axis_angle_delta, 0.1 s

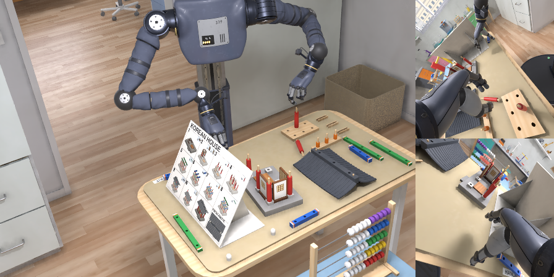R 333 -45 102, 0 0 -100, 96 29 0, 96, tips 15 -12 123, 21 106 124, 4 106 125, -13 107 122, -28 104 102. L 233 325 202, 1 0 -100, -45 89 -1, 33, tips 15 -23 124, 24 -71 125, 6 -71 125, -10 -40 66, -21 -39 60. Base. Camera 2047 -252 1263, -83 8 -55, 15 98 -9

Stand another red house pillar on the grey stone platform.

right position: 0.0 0.0 0.0; thumb: 0.0 0.0 0.0; ring: 0.0 0.0 0.0
left position: -2.9 0.6 -0.6; rotation: 0.00 0.06 -1.00 8.5; gripper: 3.4; thumb: 0.0 0.0 0.0; ring: 0.0 0.0 0.0; little: -0.1 0.0 -0.1
base: 0.0 0.0 0.0
